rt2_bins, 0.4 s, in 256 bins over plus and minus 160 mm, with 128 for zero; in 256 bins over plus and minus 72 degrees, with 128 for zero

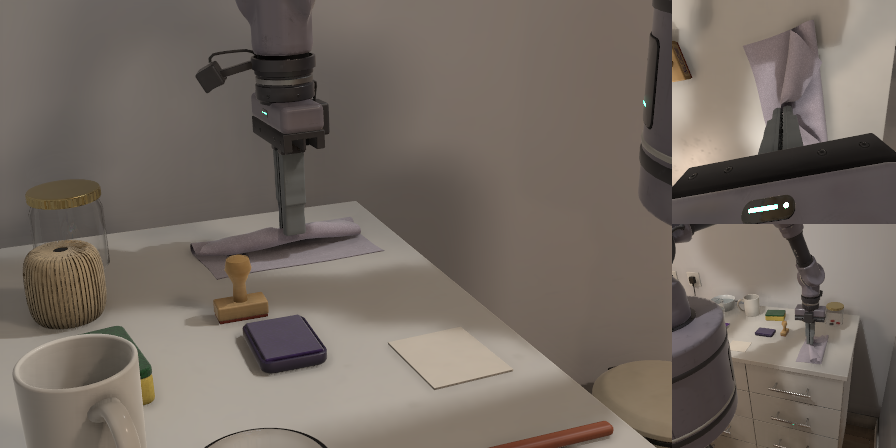R 524 165 40, 0 0 -100, 75 -66 0, 2. Camera 53 977 363, 43 -84 -33, -90 -44 -3

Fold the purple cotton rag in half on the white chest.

0 120 135 114 128 128 128 171
